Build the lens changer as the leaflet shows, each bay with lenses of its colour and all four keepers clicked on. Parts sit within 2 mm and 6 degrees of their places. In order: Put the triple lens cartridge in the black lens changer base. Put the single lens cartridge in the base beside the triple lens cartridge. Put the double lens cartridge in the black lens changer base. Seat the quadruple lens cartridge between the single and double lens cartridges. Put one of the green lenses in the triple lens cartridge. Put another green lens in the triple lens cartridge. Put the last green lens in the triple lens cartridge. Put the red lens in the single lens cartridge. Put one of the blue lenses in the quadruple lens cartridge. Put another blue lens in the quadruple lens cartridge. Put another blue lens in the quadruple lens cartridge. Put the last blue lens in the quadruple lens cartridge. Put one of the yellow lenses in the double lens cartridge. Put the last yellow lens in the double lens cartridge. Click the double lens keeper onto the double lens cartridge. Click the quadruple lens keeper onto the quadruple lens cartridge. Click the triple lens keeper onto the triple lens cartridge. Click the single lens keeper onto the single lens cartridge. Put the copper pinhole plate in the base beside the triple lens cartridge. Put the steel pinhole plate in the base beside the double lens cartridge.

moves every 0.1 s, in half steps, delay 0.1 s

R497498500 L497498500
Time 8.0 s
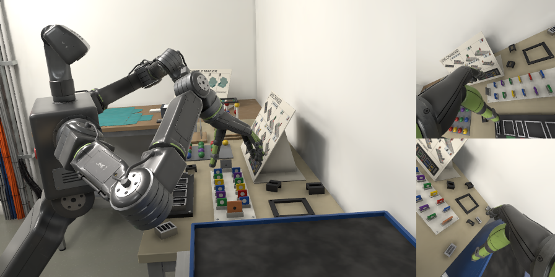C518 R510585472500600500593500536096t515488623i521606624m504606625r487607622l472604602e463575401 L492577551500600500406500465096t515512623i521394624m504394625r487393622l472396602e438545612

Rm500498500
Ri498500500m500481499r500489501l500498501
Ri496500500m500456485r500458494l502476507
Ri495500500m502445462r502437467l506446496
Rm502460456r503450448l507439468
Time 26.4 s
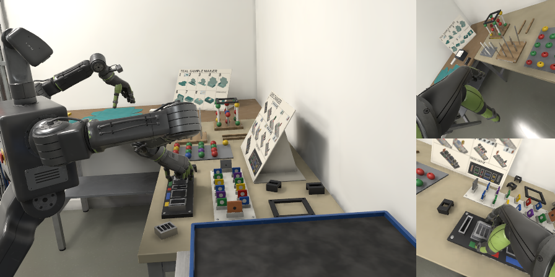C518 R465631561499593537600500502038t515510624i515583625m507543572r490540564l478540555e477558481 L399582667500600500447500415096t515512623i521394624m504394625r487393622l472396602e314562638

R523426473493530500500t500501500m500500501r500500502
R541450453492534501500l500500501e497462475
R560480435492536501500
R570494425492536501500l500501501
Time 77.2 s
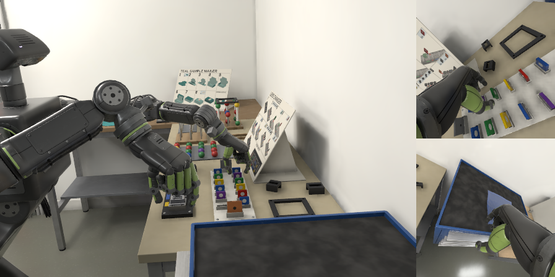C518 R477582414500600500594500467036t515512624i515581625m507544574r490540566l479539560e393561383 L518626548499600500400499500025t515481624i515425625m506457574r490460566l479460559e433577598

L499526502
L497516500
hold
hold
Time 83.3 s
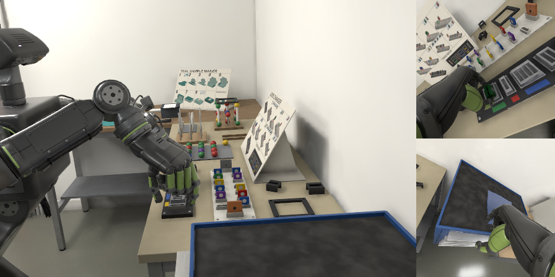C518 R477582414500600500594500467036t515512624i515581625m507544574r490540566l479539560e393560383 L465631561500600500400500499022t515479624i516428625m506456565r491458557l478459552e405579631

L504452501t500502500i500498500m500500506r499501504l501502506
L534446501t500499500i500501500m500500505e518476489
L567454501t500499500r500500502l500500503e533474480
L591474499m500500502r500500502l500500502
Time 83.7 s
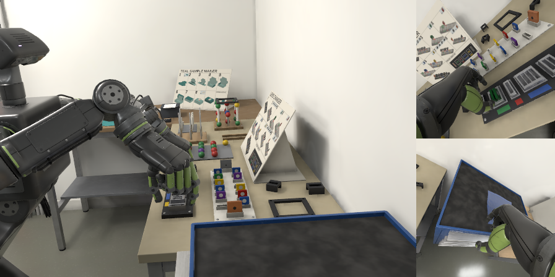C518 R477582414500600500594500467036t515512624i515581625m507544574r490540566l479539560e393560383 L469623561500600500400500499026t515482624i515424625m506456572r490460562l479461557e407575630

L600494498r500500502
L598500500r500500502
L587510501r500500502
L564528501
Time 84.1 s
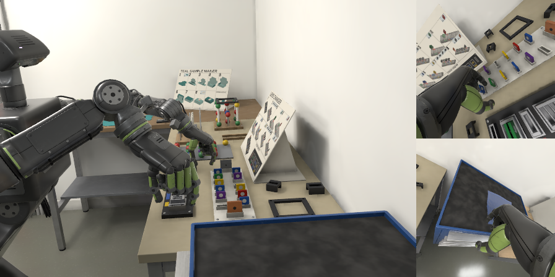C518 R477582414500600500594500467036t515512624i515581625m507544574r490540566l479539560e393561383 L490620560499600500400499499025t515481624i516425625m506456574r490460564l478461559e417574622

L539544502
L518548503e506516489
L503542502
L499528502
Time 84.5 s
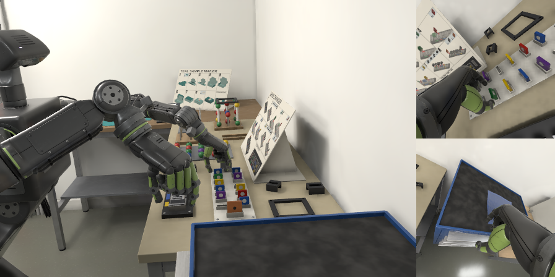C518 R477582414500600500594500467036t515512624i515581625m507544574r490540566l479539560e393560383 L501629560499600500400499499025t515481624i516425625m506456574r490460566l478461559e421578616

L496520502
hold
hold
hold
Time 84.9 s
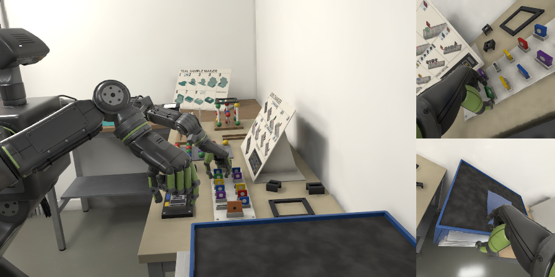C518 R477582414500600500594500467036t515512624i515581625m507544574r490540566l479539560e393560383 L500633560500600500400500499025t515481624i516425625m506456574r490460566l478461559e421580616

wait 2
L498500499t500495500i499504500
hold
Li500504500
Lt500496500i500504500
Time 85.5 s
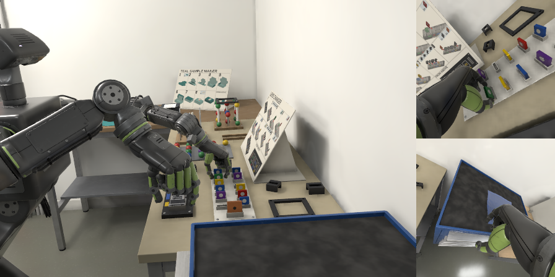C518 R477582414500600500594500467036t515512624i515581625m507544574r490540566l479539560e393560383 L500634560500600500400500499020t515477624i515428625m506457574r490460566l478461559e421580616

Li500504500
Lt500496500i500504500
Lt500501500i500504500
Li500502500
Lt500494499i500505499
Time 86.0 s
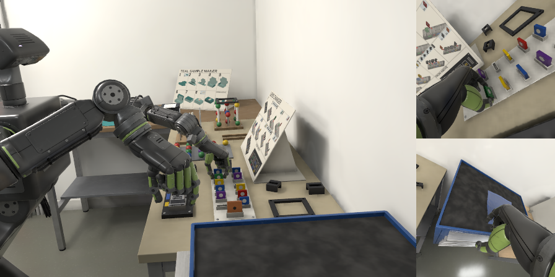C518 R477582414500600500594500467036t515512624i515581625m507544574r490540566l479539560e393560383 L500633560500600500400500499017t515476624i515433625m506456574r490460566l478461559e421580616

L497496500t501485497i501510497m500500497r500500497l501500498
L497476500t501481495i502515495
L496452502m500500497r500500497l501499497
L490426503i503516495m500500497r500500497
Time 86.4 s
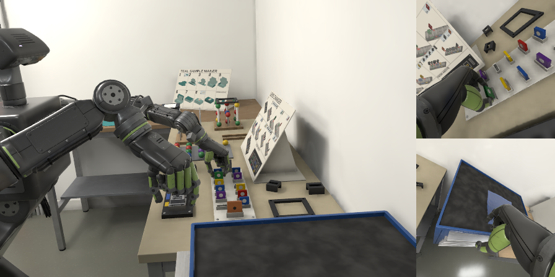C518 R477582414500600500594500467036t515512624i515581625m507544574r490540566l479539560e393560383 L500629560500600500400500499013t515473624i515433625m506456571r490460563l479460557e421578616

L478414503m500500497l501500498
L444436505m500500497r500500497l500500498
L413470509e459484544
L403488512t502484495m500500497r500499497l500500498e453490545
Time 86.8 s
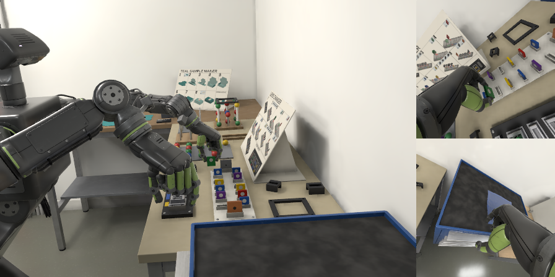C518 R477582414500600500594500467036t515512624i515581625m507544574r490540566l479539560e393560383 L489616561500600500400500499013t515472624i516433625m506456567r490460560l479460554e416572623

L407496512e456494542
L419502511m500500497r500499498l500499498
L430504507
L446504504
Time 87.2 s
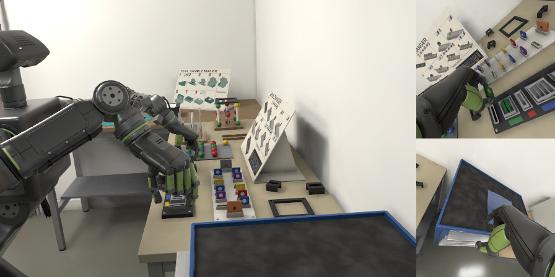C518 R477582414500600500594500467036t515512624i515581625m507544574r490540566l479539560e393561383 L471615563501600500400501499013t515472624i516433625m506456564r490459557l478459552e407572630

L459514504t502484496m500499499r500499499l500499499
L476514505
L489512504
L494508501
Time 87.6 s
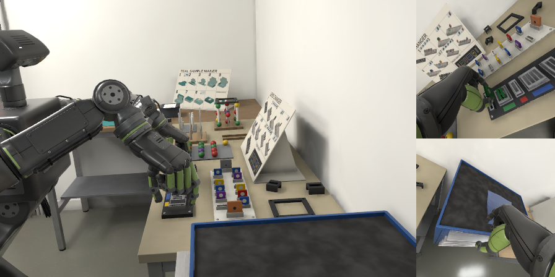C518 R477582414500600500594500467036t515512624i515581625m507544574r490540566l479539560e393561383 L466618564500600500400500499013t515473624i516433625m506455563r490458556l478458551e404573632

hold
hold
hold
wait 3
L498506499500498500500t503483495r500499499
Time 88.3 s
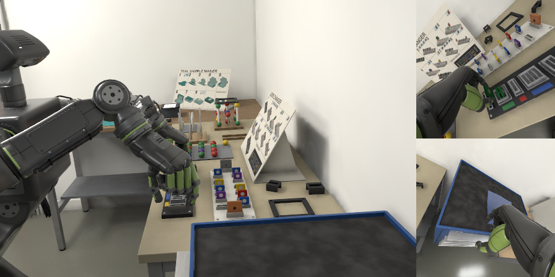C518 R477582414500600500594500467036t515512624i515581625m507544574r490540566l479539560e393561383 L465619564500600500400500499013t515473624i516433625m506455563r490458556l478458551e403573633

L498514499500496500500
L497518500
L496518502
L496518502
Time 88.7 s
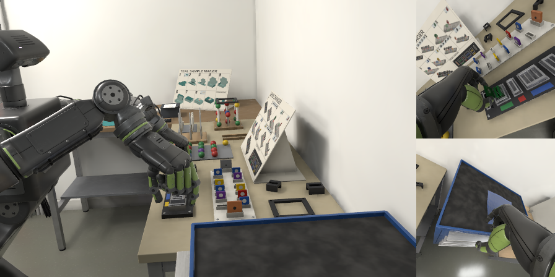C518 R477582414500600500594500467036t515512624i515581625m507544574r490540566l479539560e393561383 L465623564500600500400500497013t516473624i516433625m506455563r490457556l478458551e404575632

L499518502
L499520502
L499522502
L499520502
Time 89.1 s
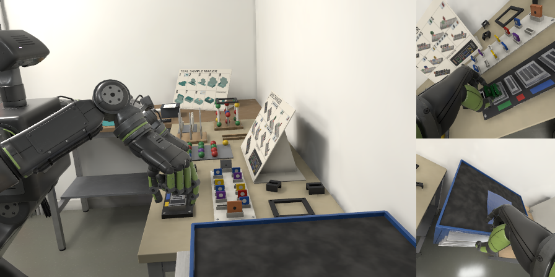C518 R477582414500600500594500467036t515512624i515581625m507544574r490540566l479539560e393561383 L465627564500600500400500498013t516473624i516433625m506455563r490457556l478458551e404577632

L497518500
L497510500
hold
hold
L499502502t501492498i501508498
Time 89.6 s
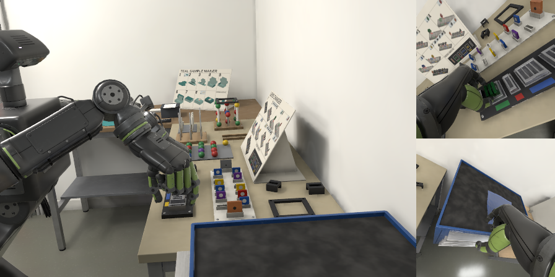C518 R477582414500600500594500467036t515512624i515581625m507544574r490540566l479539560e393561383 L465630564500600500400500497014t516473624i516433625m506455563r490457556l478458551e403578632

L499504502t500499500i500501500
Lt500502500i500498500
Lt500504500i500496500
Lt500506500i500493500m500501503r500501502l500501501
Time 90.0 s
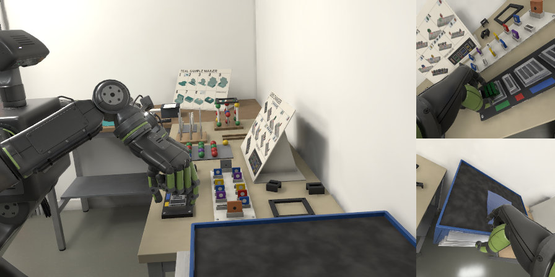C518 R477582414500600500594500467036t515512624i515581625m507544574r490540566l479539560e393561383 L465630564500600500400500497016t516475624i516432625m506455563r490457556l478458551e403578632

L497498500t500507500i500492500m500500506r500503503l501502505
L497478500t499506500i499495500m500500506r500502506l500501503
L502454497t499503500i499500500m500500506r500501504l501501505
L525446481t499500500m500501505l501501504
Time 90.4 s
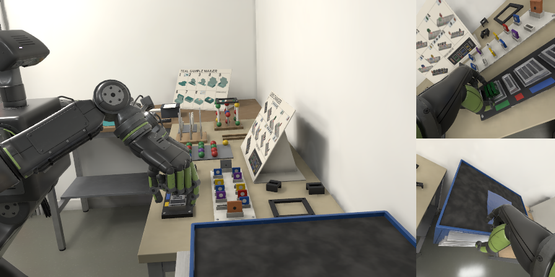C518 R477582414500600500594500467036t515512624i515581625m507544574r490540566l479539560e393561383 L465627564500600500400500497027t515482624i515424625m506456569r490460560l478460555e404577632

L548450464r500500502e552478464
L567470448t500498500m500500502r500500502l500500502
L578490441t500499500r500500502
L580498438m500500501r500500502l500500501
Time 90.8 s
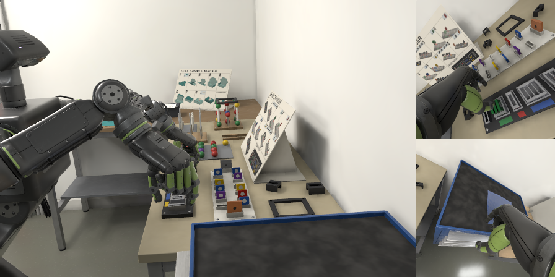C518 R477582414500600500594500467036t515512624i515581625m507544574r490540566l479539560e393561383 L475619556500600500400500498025t515481624i515426625m506457573r490460563l479461558e414574625

L580498438r500500502
L579500439500502497500r500500502
L581500441e549494422
L581500441
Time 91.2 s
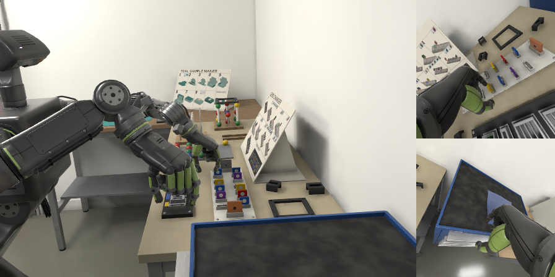C518 R477582414500600500594500467036t515512624i515581625m507544574r490540566l479539560e393561383 L493620542499600500400499498025t515481624i515426625m506457574r490460565l479461559e427575608

L579500442
L575504444
L568512451
L548528466
